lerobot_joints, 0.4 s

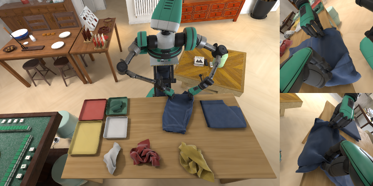R joints 77 39 -105 112 66 -32 0, 363 27 41, 1 5 -100, 21 98 5, 3, tips 14 43 123, 20 62 125, 4 61 125, -12 55 121, -28 56 109. L joints 13 67 -31 112 95 -56 -61, 367 218 43, 1 -5 -100, -17 98 -5, 0, tips 16 -34 123, 22 -47 125, 4 -47 125, -12 -47 122, -28 -49 109. Torso joints 286. Base. Camera 1131 -152 1108, -61 -8 -79, -1 100 -9
{"right_j1.pos": 77.4, "right_j2.pos": 39.1, "right_j3.pos": -105.2, "right_j4.pos": 111.7, "right_j5.pos": 66.4, "right_j6.pos": -31.8, "right_j7.pos": 0.3, "right_grip.pos": 3, "right_thumb_x.pos": 14.3, "right_thumb_y.pos": 43.3, "right_thumb_z.pos": 123.1, "right_index_x.pos": 20.4, "right_index_y.pos": 61.6, "right_index_z.pos": 125.5, "right_middle_x.pos": 4.0, "right_middle_y.pos": 60.6, "right_middle_z.pos": 125.5, "right_ring_x.pos": -12.2, "right_ring_y.pos": 55.1, "right_ring_z.pos": 121.3, "right_little_x.pos": -27.8, "right_little_y.pos": 56.0, "right_little_z.pos": 109.0, "left_j1.pos": 13.3, "left_j2.pos": 67.1, "left_j3.pos": -31.0, "left_j4.pos": 111.9, "left_j5.pos": 95.2, "left_j6.pos": -55.8, "left_j7.pos": -61.2, "left_grip.pos": 0, "left_thumb_x.pos": 15.9, "left_thumb_y.pos": -34.3, "left_thumb_z.pos": 123.1, "left_index_x.pos": 22.0, "left_index_y.pos": -47.2, "left_index_z.pos": 124.6, "left_middle_x.pos": 3.9, "left_middle_y.pos": -46.5, "left_middle_z.pos": 125.3, "left_ring_x.pos": -12.3, "left_ring_y.pos": -46.8, "left_ring_z.pos": 121.7, "left_little_x.pos": -28.0, "left_little_y.pos": -48.5, "left_little_z.pos": 108.8, "t1.pos": 285.8, "forward.pos": 0.0, "left.pos": 0.0, "turn_left.pos": 0.0}

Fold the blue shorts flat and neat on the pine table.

{"right_j1.pos": 80.3, "right_j2.pos": 40.4, "right_j3.pos": -104.7, "right_j4.pos": 114.1, "right_j5.pos": 67.0, "right_j6.pos": -33.4, "right_j7.pos": 3.2, "right_grip.pos": 0, "right_thumb_x.pos": 17.6, "right_thumb_y.pos": 65.1, "right_thumb_z.pos": 113.1, "right_index_x.pos": 19.9, "right_index_y.pos": 46.9, "right_index_z.pos": 120.1, "right_middle_x.pos": 4.6, "right_middle_y.pos": 52.5, "right_middle_z.pos": 122.3, "right_ring_x.pos": -11.7, "right_ring_y.pos": 52.1, "right_ring_z.pos": 119.8, "right_little_x.pos": -27.9, "right_little_y.pos": 57.0, "right_little_z.pos": 109.0, "left_j1.pos": 14.6, "left_j2.pos": 68.9, "left_j3.pos": -29.3, "left_j4.pos": 114.0, "left_j5.pos": 96.1, "left_j6.pos": -56.6, "left_j7.pos": -57.3, "left_grip.pos": 0, "left_thumb_x.pos": 17.7, "left_thumb_y.pos": -55.3, "left_thumb_z.pos": 114.7, "left_index_x.pos": 19.0, "left_index_y.pos": -33.4, "left_index_z.pos": 117.9, "left_middle_x.pos": 4.8, "left_middle_y.pos": -39.1, "left_middle_z.pos": 121.3, "left_ring_x.pos": -12.3, "left_ring_y.pos": -46.7, "left_ring_z.pos": 121.7, "left_little_x.pos": -27.9, "left_little_y.pos": -48.5, "left_little_z.pos": 108.8, "t1.pos": 284.7, "forward.pos": 0.1, "left.pos": 0.0, "turn_left.pos": 0.0}
